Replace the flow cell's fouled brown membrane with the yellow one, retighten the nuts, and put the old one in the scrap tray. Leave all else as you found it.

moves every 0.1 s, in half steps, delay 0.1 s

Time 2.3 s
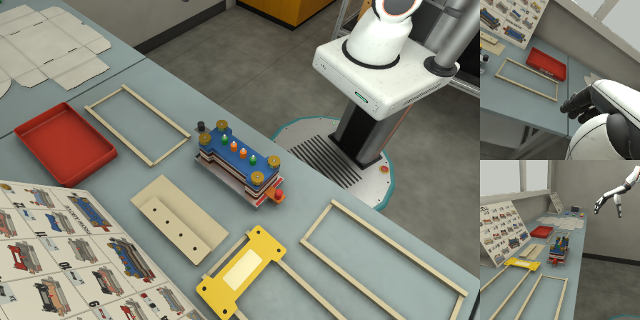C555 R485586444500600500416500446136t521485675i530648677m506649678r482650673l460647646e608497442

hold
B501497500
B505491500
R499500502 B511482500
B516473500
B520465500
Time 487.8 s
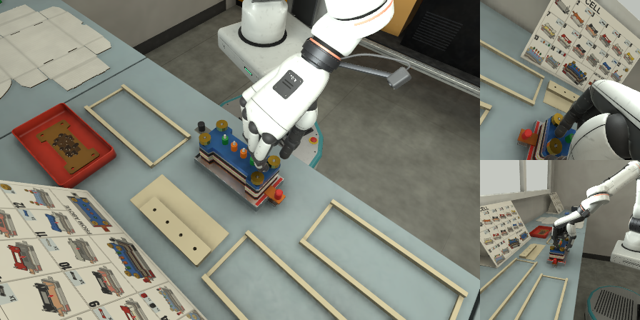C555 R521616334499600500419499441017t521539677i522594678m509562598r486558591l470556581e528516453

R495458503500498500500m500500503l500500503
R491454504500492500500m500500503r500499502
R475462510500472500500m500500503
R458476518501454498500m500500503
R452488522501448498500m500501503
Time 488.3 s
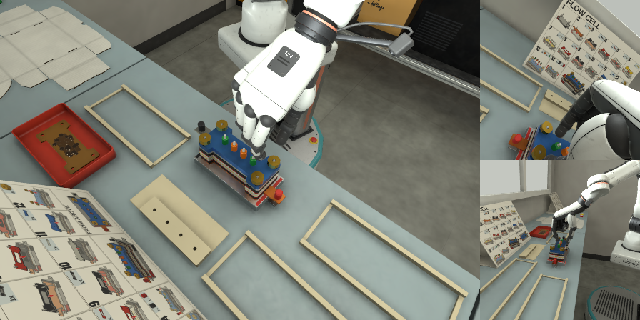C555 R517606335499600500429500429017t521539677i521594678m509561603r486557594l469555584e526514459

R455494521498450499500
R455498521498450499500
R460498518499456498500
R465498515499464498500
R467498516498466499500
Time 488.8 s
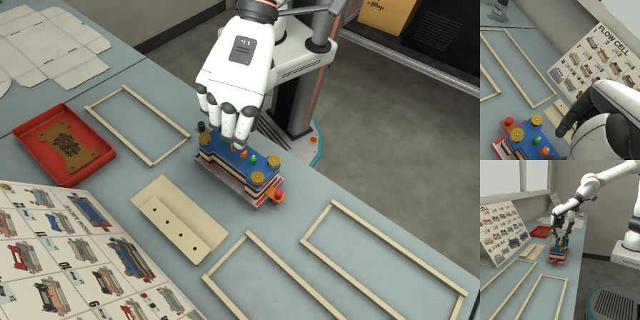C555 R505605340500600500468500405017t521539677i521594678m509562605r486557594l469555584e521511470

R467498516498466499500
R467498514500466500500
R467498514501466498500
R467498516501464498500
R467498516499464498500
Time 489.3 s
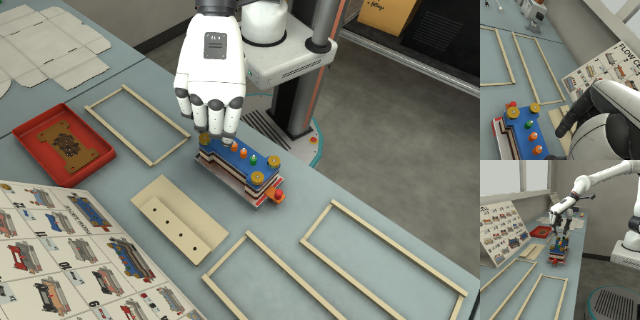C555 R496605343499600500501500400017t521539677i521594678m509562605r486557594l469555584e518511471

R465504515501462498500
R460506516500458500500
R462510517501458498500
R471520515501468498500
R481532509501480498500
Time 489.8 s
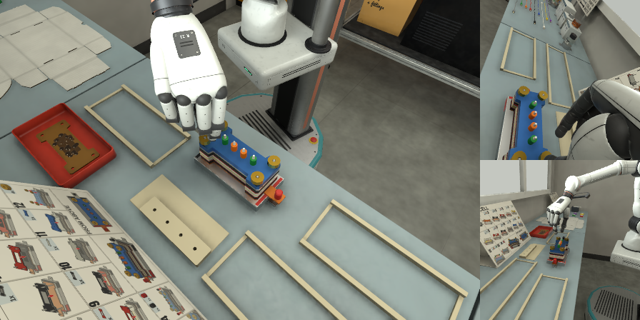C555 R486607347500600499538499407017t521539677i521594678m509562605r486557594l469555584e513512466

R492536506
R496534505502498501500
R499528504
R501520502
R501510502
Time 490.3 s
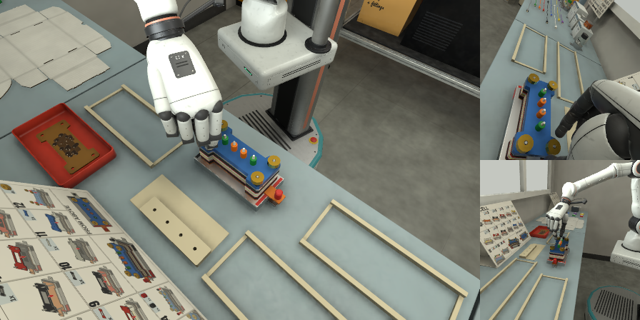C555 R484616348500600500544500410017t521539677i521594678m509562605r486557594l469555584e509514461

hold
hold
Rt500502500i500499500
R499496502t500506500i501493500
Ri501489500
Rt500506500i501494500
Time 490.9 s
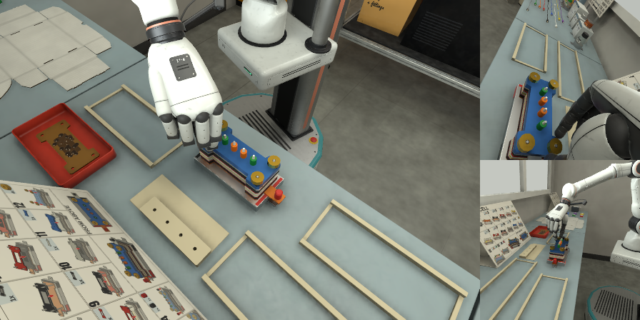C555 R484617348500600500544500410012t522543677i522590678m509562605r486557594l469555584e509514461

Rt500502499i500498499
Rt501513496i502489496m500500498r500500497l501501498
Rt502522492i503479492m500499495r500500496l501501496
Rt502528490i504473490r500500496
Rt502526491m500500495r500500496l501501496
Rt502523493i504478492m500500495r500500496l501501497
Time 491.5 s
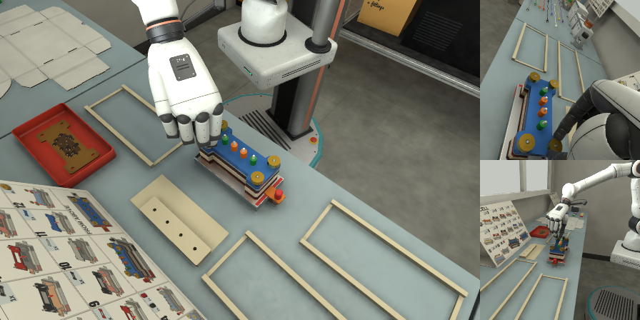C555 R485617348500600500544500410005t522547676i522586677m509562601r486557590l470556581e509514461

Rt502525491i504476491r500501496l501501497
R499498502500508500500t502526491i504475491m500500496r500501496l500501497
R499498502498520499500m500500496r500501496l500501497
R498498501498536499500t502526491i504476491m500500496r500501496l500501497
R498498501499546502500t502520494i503481494m500500496r500501496l500501497
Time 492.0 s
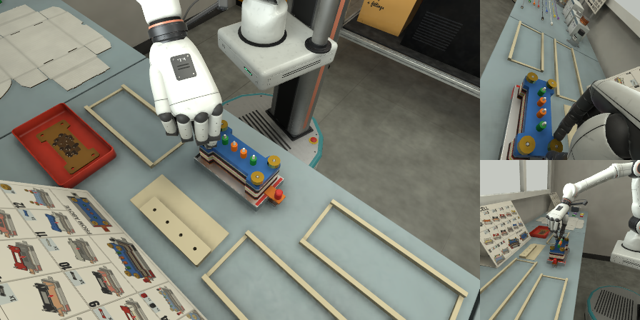C555 R485617348501600500537499407007t521546676i522586678m509562595r486558584l470558576e510514462

R499498502501548502500t503522493i503479493m500501496
R499498502499544502500t505525492i504476491r499502498l500501498
R499498502499538502500t506526491i505474490m500502498
R499498502499534502500r499502499
R499498502499534502500r500502499
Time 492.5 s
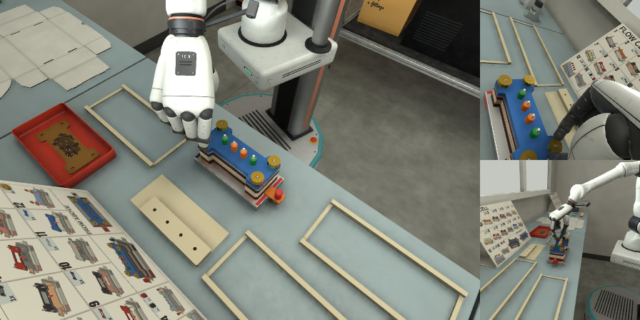C555 R485617348501600500496500400007t519546676i523586678m510564589r486560580l469560572e515511469

R501498502499536502500
R501498502499536502500
R501498502500534500500
R499498502500534500500t509526491
R499498502501536502500
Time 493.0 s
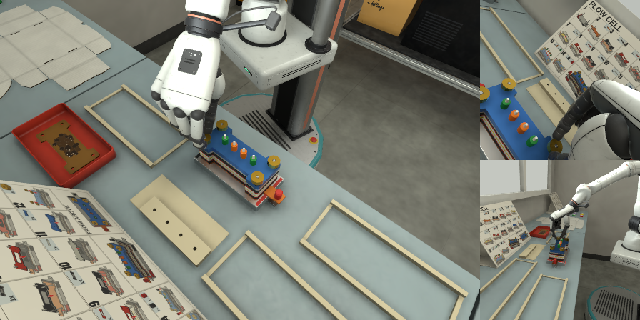C555 R485617348501600499464500407007t517547676i524586678m510564589r486561579l469560572e518511471

R501498502501540502500t511526491i502475491
R499498502502546501500
R499498502502552501500
R499498502499546502500
R499498502499534502500
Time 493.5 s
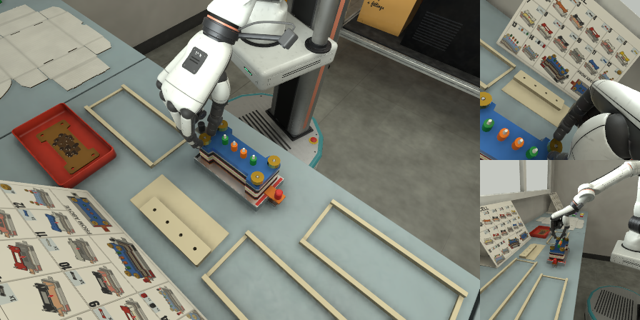C555 R485617348500600500430500429007t519547676i522586678m510564589r486561579l469560572e519511469

R499498502502518501500
R499498502502508501500
hold
Rt510527491i504476491
Rt509522493i503480493
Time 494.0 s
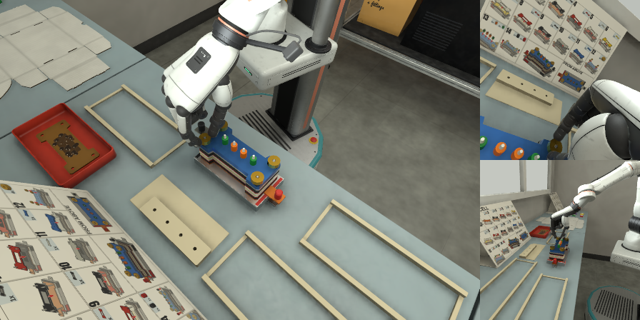C555 R485617347500600499419499441007t519546676i523586678m510564589r486561579l469560572e520512466

Rt503508498i501492498
Rt500499500i499500500
R501498504t500499500i500501500
Rt500499500i499502500
Rt501498500i500502500
Rt501495500i500504500m500499502r500499501l500499501
Rt502495500i500505499m500497505r500496504l500498505
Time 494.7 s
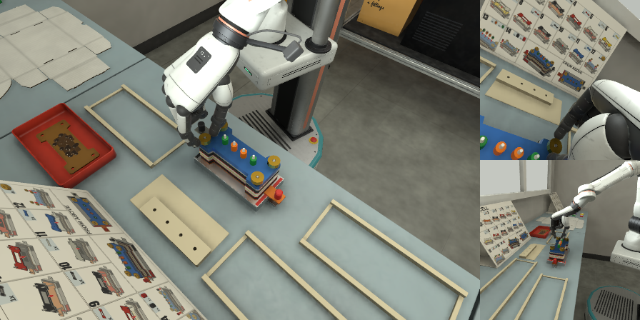C555 R485617348500600499419499441012t519543676i522590678m510564589r486561579l469560572e520512466

Rm500496508r500497509
Ri499502500m499500507r500500507l501498508
Rm499500506r500499505l501500505
Rr500500503l500501504
R499496502m500500503r500500503l500500502
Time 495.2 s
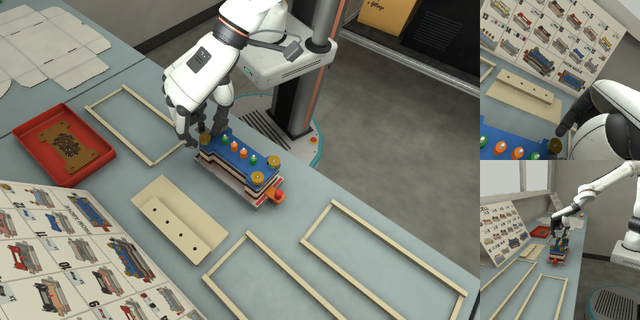C555 R485617348500600500419499441018t520539676i521595678m509561599r486558589l469557581e520512466

R499490502t501500501m500500503r500500503l500499502
R499480502m500500503r500500503
R499470502m500500503l501499501
R499462502m500500503r500499502l501499501
R499468502m500501503l501499501
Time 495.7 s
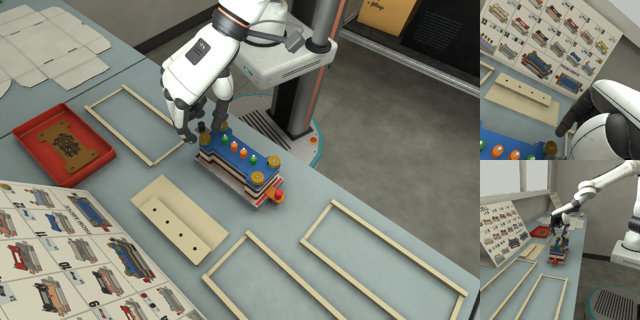C555 R485612348500600499419499442017t521539677i521595678m509561603r486558593l469556583e520511467

R499476504l501500501
R499486502i500499500
R499494502
hold
hold
R509494505500498500500t500498500i500501500
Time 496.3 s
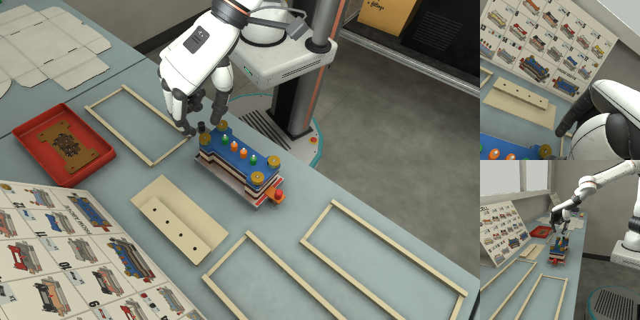C555 R485608348500600499419499441017t521539677i522595678m509562605r486557594l470556584e520511469

R523484508500494500500t500492500i500507500
R542470512500490500500t500487500i500512500
R560460514500486500500t500484500i499516500
R576450517500484500500t500483500i499517500
R582446518502482499500t500482500i500517500
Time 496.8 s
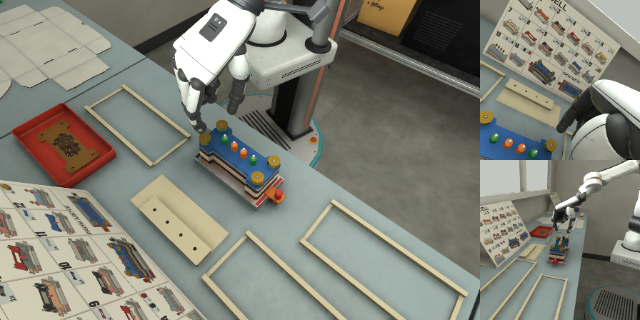C555 R494602350499600499423499436036t521527677i521607678m509562605r486557594l470556584e522510475

R580446520502482499500t500482500i500517500
R566454516501484498500t500482500i500517500
R547466511501488498500t500483499i500517499
R528480505t500483499i500514500
R512492503501496498500t501486498i501514498
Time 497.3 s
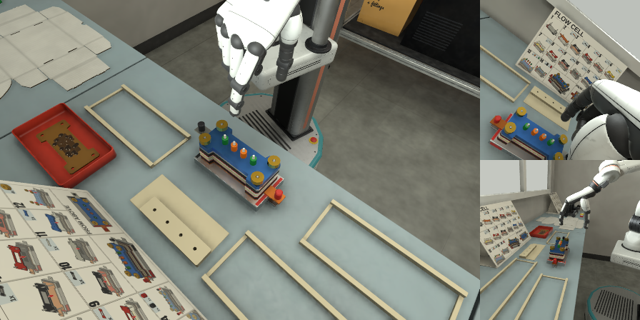C555 R513589354498600499433498425079t521498677i521635678m509562605r486557594l470556584e523509484

R501498502501498498500
Rt500497499
hold
hold
hold
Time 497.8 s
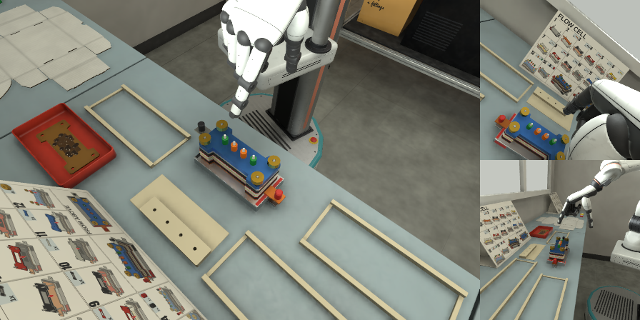C555 R514589354499600500434499425099t521485675i522649676m509562605r486557594l470556584e523509484

hold
hold
hold
hold
hold
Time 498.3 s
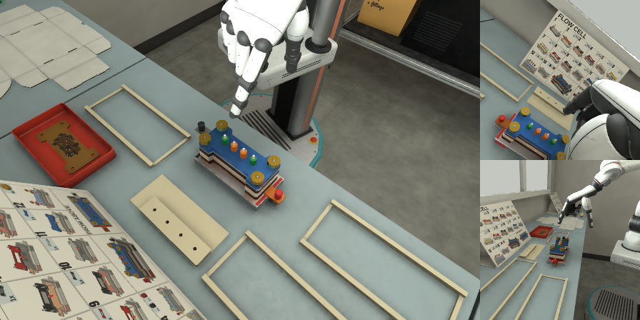C555 R514589354499600500434499425099t521485675i522649676m509562605r486557594l470556584e523509484

hold
hold
hold
hold
hold
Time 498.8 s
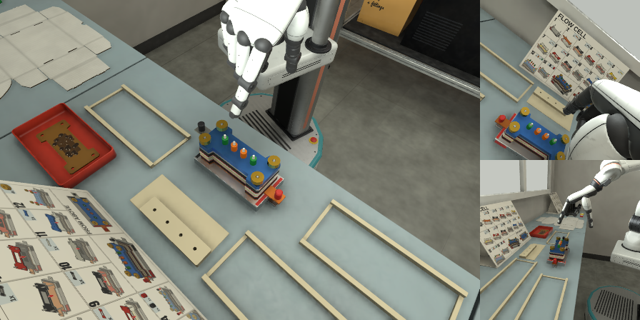C555 R514589354499600500434499425099t521485675i522649676m509562605r486557594l470556584e523509484

done
